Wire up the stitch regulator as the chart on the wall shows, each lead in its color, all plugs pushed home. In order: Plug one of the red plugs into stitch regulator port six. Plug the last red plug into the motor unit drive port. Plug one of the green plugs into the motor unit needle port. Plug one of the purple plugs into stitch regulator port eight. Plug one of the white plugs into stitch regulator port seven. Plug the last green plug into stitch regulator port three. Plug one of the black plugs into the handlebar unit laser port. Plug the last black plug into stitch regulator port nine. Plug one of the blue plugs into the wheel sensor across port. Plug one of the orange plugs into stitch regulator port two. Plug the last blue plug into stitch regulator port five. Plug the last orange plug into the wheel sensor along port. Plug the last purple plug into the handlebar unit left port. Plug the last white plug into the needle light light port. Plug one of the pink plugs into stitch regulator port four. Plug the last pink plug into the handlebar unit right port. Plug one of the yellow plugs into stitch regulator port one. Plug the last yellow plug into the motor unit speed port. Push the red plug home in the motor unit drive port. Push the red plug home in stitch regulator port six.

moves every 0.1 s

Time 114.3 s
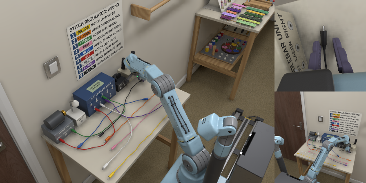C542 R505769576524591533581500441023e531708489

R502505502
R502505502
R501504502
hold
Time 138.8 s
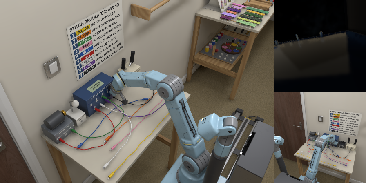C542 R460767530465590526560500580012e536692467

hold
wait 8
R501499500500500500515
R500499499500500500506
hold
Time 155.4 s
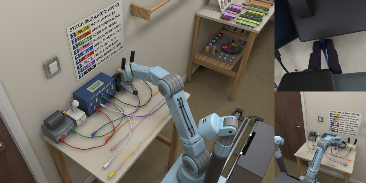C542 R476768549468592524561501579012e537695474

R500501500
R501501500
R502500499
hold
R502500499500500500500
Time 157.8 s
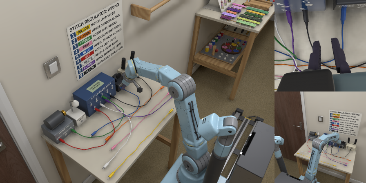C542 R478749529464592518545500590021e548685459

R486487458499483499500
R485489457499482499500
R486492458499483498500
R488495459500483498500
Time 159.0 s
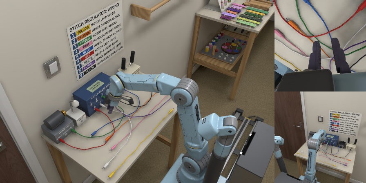C542 R462747479470595490467500594021e548682448

R491510469500483498500
R491510470500483498500
R492511470501482499500
R492515471501482499500
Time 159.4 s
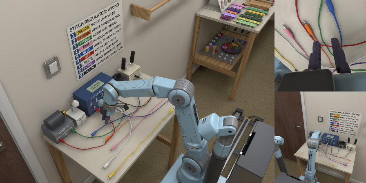C542 R458752466476596484443500582021e545683448

R493517474500484499500
R493518477500486500500
R494517483500489500500
R495514487500491500500
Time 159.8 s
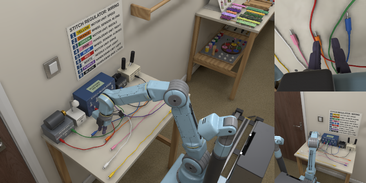C542 R454760456481596479427500568021e540685449

R497510491500493500500
R499507494500496500500
hold
hold
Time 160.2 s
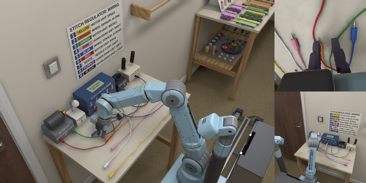C542 R454763453483596478422500563021e538686450

R500500500
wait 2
R499501499
R498503499
R498505498
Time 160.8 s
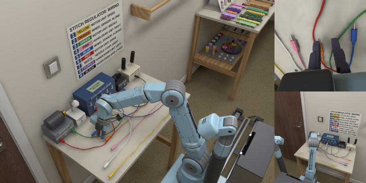C542 R453764453483596478422500563021e537686450

R499505498
R499505498501499500500
R498506498
R498506498500500500500
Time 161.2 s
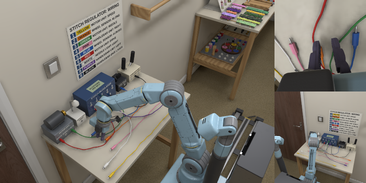C542 R452766452483596479422500562021e536687450

R499505499
R499505499
R499506499
R499505499
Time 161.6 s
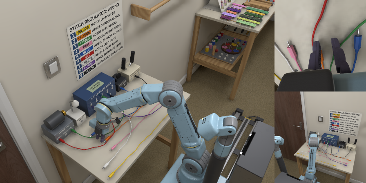C542 R452769451483596478422500563021e535687451

R499505499
R500505498
R502504497
R503504497
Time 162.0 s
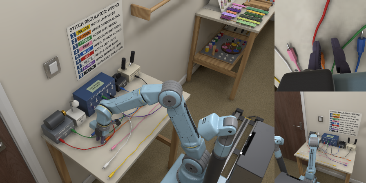C542 R452771450483596478422500563021e534687451

R502504497
R502504497
R502503497
R504502499
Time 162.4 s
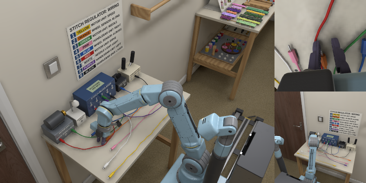C542 R453772449482596479422500563021e535687450

R506502500
R499501500
hold
hold
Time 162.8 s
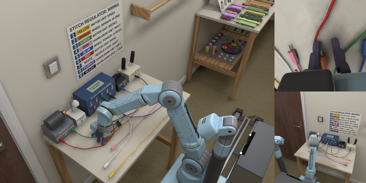C542 R453772449483596478422500563021e535687450

hold
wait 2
R500501499
R499501500501500499500
hold
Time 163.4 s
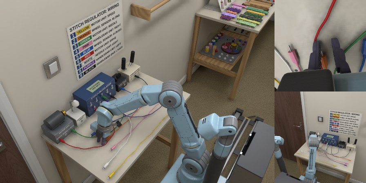C542 R453772449483596479422500563021e534687450

R499501501502500498500
R499501501504500497500
R499501501505500497500
R500501501505500497500
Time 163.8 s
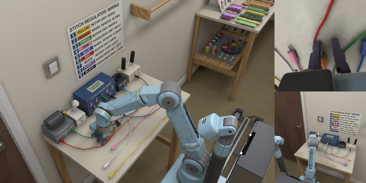C542 R453772449487598484422500563021e533688449

R503502500505500496500
R505502500504500497500
R506502501
R506502502501500499500
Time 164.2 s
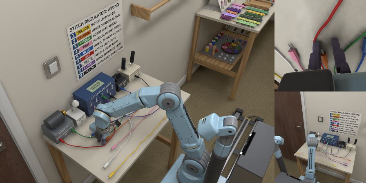C542 R454772449490599489422500562021e533687448

R506502502
R507502502
R507502503
R506502504
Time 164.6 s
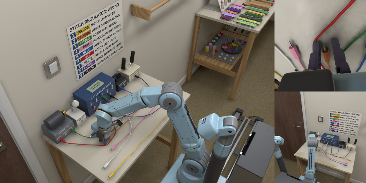C542 R456772450491599489422500563021e534687447

R506502505
R506502505
R506502505
R500500500500500500500
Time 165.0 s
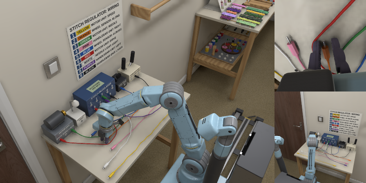C542 R458772452491599489422499563021e536686447

R499501498
hold
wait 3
R501502500500500499500
R502502500
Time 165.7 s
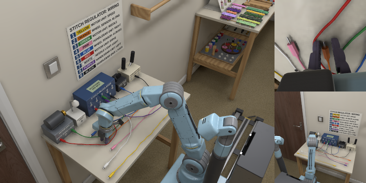C542 R457772451491599489422500563021e535686447

R503502502
R504502504
R504502505
R505502506
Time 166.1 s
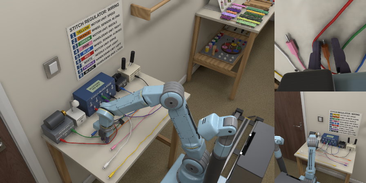C542 R458772452491599489422500563021e536686448

R505502506
R505502506
R506502506
R506501506
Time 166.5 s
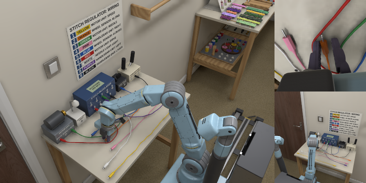C542 R460772454490599489422500563021e537686448

R506501506
R505501505
R503501503
hold
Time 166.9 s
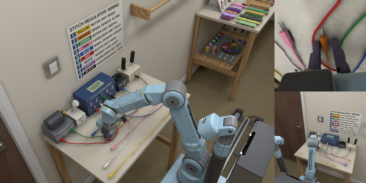C542 R461772456491599489422500563021e538686448

hold
R500500500500500500480
hold
hold
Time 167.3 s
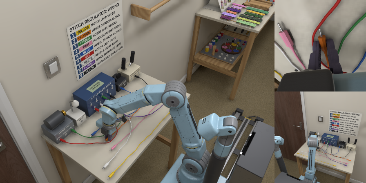C542 R461772456491599489422500563012e538686448

hold
hold
hold
R500497500
R500492500498500501500
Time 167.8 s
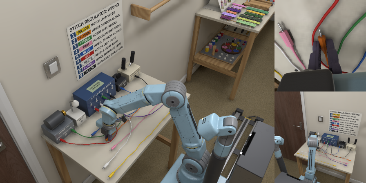C542 R461772456491599489422500563012e538685448

R500486500497501502500
R500481501496502503500
R500475502495504505500
R499471503494506505500
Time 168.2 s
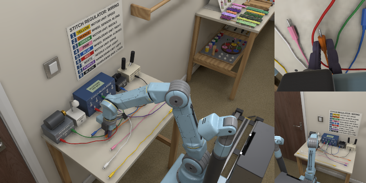C542 R461764457485598484424500565012e542684447

R499471505495510505500
R498475507496514505500
R498479508497516505500
R498483509497517504500
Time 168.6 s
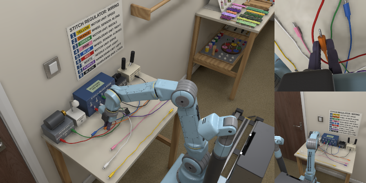C542 R461753459474595482438499579012e548682445

R498486509498517503500
R497488510499516503500
R497490510499516502500
R498492510498517501500
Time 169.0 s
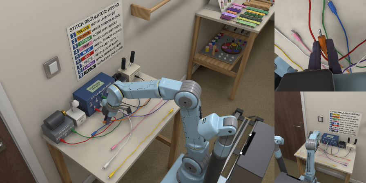C542 R459747464466593487460499592012e551681443

R499495511498517501500
R500498513499517500500
R500500514499517499500
R500501515499516498500
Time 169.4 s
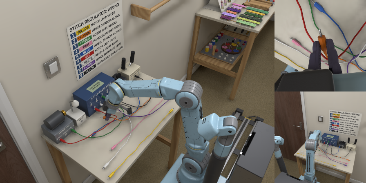C542 R459746469464593494486501599012e552681442

R500501516499516497500
R501502517499516497500
R502502518500517497500
R502502518500517496500
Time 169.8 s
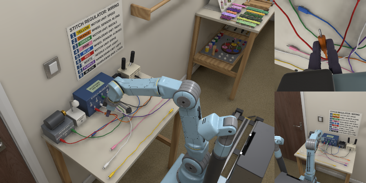C542 R460746477467594501511502599012e550681443

R501502520500516495500
R499503521500516495500
R498504522499516495500
R496505522499516495500
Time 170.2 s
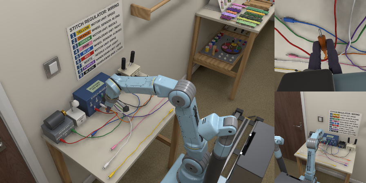C542 R460748485475597508535502594012e545683447

R493506525499516495500
R490507525499515495500
R486510524499512495500
R484512520499508496500
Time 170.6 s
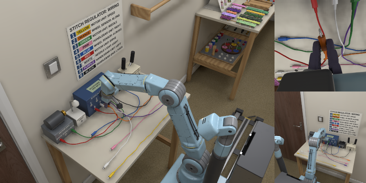C542 R456751496484598510555500584012e535688453

R485512517498505497500
R487509513498504498500
R491506509
R494505505500501499500
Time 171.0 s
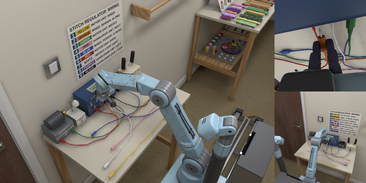C542 R450755502489599509560500580012e527693458

R497502503
hold
hold
hold
hold
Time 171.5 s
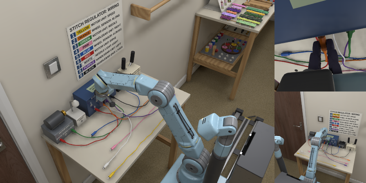C542 R450756503489599509560499580012e526694459

R498500501
R496500503499500500500
R496500504
R496500504
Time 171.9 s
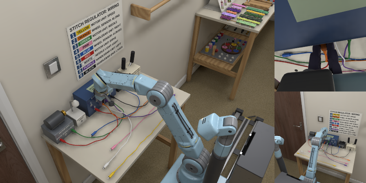C542 R448756504489599508560500580012e524695460

R496499503
R496499503
R496500503
R496501503
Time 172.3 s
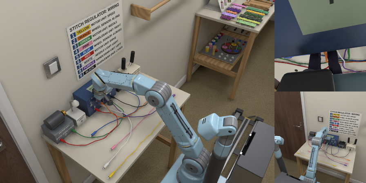C542 R446755506489599508560500580012e523696461

R497500502
R497500502
R497500503
R497499503
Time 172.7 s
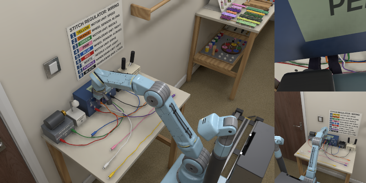C542 R445755506489599508560500580012e521697462

R497500503
R496500503
R496500503
R495500504501500501500
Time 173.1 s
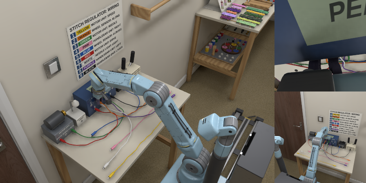C542 R445755507490599507560500580012e520698462

R494500504
R495500504
hold
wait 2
R498500502
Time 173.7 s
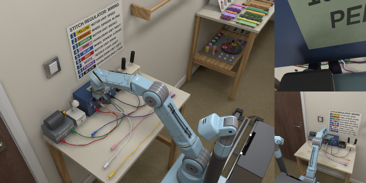C542 R444755507490599508561500580012e520699463

R500500501
R501500500
hold
R502500499
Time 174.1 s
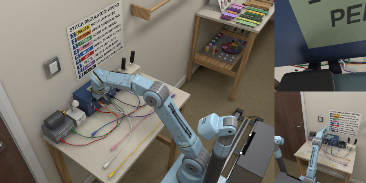C542 R444755507489599508560500580012e520698462

hold
hold
R501499499500501499514
R500500499500501499508
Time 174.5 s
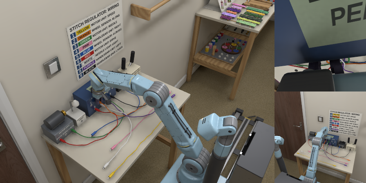C542 R444755507489599509561500580018e520698462

R500500499500500500500
hold
hold
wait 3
R500496500
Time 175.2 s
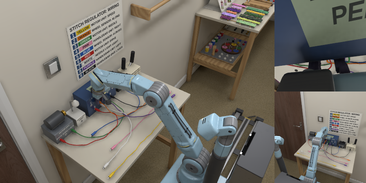C542 R444755507489599509560500580020e520698462

R501492499
R503486497
R504481496
R506479493500496500500
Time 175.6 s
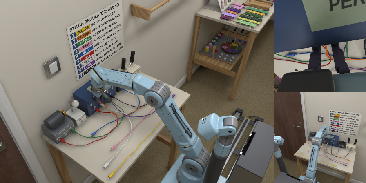C542 R445750506489599509560500580020e522697461

R506481489500492501500
R503486486500488501500
R501492486500485501500
R500496486501484501500
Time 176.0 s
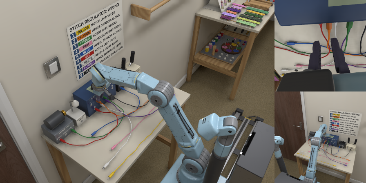C542 R447743500486599507546500589020e526694458

R500496486501484502500
R499498485500484502500
R500501484500484501500
R500501482500483501500
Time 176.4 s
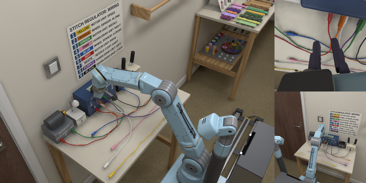C542 R446743494483598504523500597020e529691457

R499502482500483502500
R499504483500484502500
R499504482500484501500
R499504483500484501500
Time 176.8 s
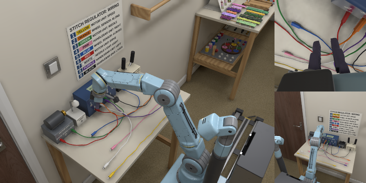C542 R446744486480598499497500600020e531690455

R499504483500484501500
R499505483500484501500
R498505483500483501500
R499506485499484501500
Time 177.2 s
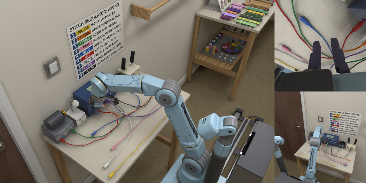C542 R445746478479598494472500596020e532689455

R499506485499484501500
R499508487500484501500
R499511488500484501500
R499514489499484501500
